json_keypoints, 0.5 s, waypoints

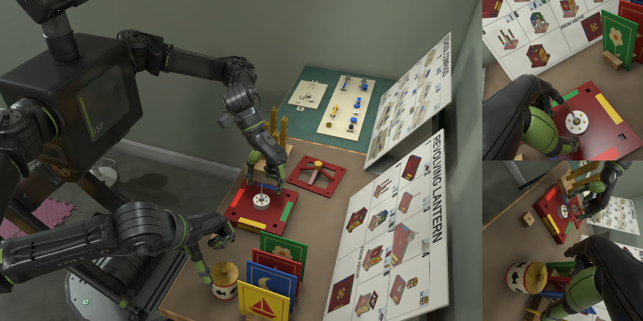R 518 -238 894, 47 1 -88, -1 100 0, 64, tips 15 -7 124, 15 100 125, 6 44 74, -10 40 66, -21 39 60. L 520 15 859, -3 -31 -95, -100 9 0, 37, tips 15 -11 124, 15 -82 126, 6 -43 74, -10 -40 66, -22 -40 60. Base. Camera 747 -643 1540, -30 70 -65, 92 38 -2
{"right": {"points": [461.9, -238.9, 999.9, 518.4, -280.2, 893.7, 517.7, -196.0, 894.1], "thumb": [14.6, -7.4, 124.4], "index": [14.9, 100.1, 125.5], "middle": [6.0, 43.6, 74.0], "ring": [-9.9, 40.4, 65.9], "little": [-21.3, 39.4, 59.6]}, "left": {"points": [523.6, 52.8, 972.4, 491.7, 17.7, 858.6, 548.4, 12.6, 858.5], "thumb": [15.3, -10.9, 124.2], "index": [15.0, -82.2, 125.5], "middle": [6.1, -43.5, 74.0], "ring": [-9.7, -40.0, 65.7], "little": [-21.7, -39.5, 59.6]}, "base": [0.0, 0.0, 0.000]}

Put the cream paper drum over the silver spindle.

{"right": {"points": [461.9, -238.7, 1000.0, 518.4, -280.2, 893.8, 517.7, -195.8, 894.0], "thumb": [14.7, -6.6, 124.5], "index": [14.9, 100.1, 125.9], "middle": [6.2, 43.6, 73.8], "ring": [-9.9, 40.4, 65.5], "little": [-21.0, 39.5, 59.7]}, "left": {"points": [527.8, 65.7, 1064.6, 496.9, 64.1, 945.9, 539.7, 36.1, 946.1], "thumb": [15.4, -15.9, 124.2], "index": [15.1, -77.1, 125.6], "middle": [6.1, -43.3, 73.9], "ring": [-9.7, -39.9, 65.7], "little": [-21.6, -39.5, 59.7]}, "base": [0.1, 0.1, 0.000]}
